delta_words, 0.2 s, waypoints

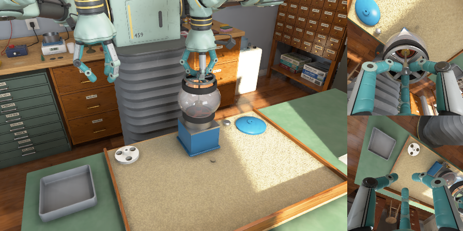R -186 256 594, 0 100 0, 92 0 38, 36, tips 0 -26 147, 22 13 147, -22 13 147. L 72 332 731, 0 100 0, 5 0 -100, 16, tips 0 17 132, 13 -7 132, -14 -8 132. Base. Camera 1393, -2 55 84, 100 3 0

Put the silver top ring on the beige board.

R away 1 tipaway 0 open 1i500500500m500500500 L up 33 tipaway 0 close 14t500492495i489506492m512506492 B500499500
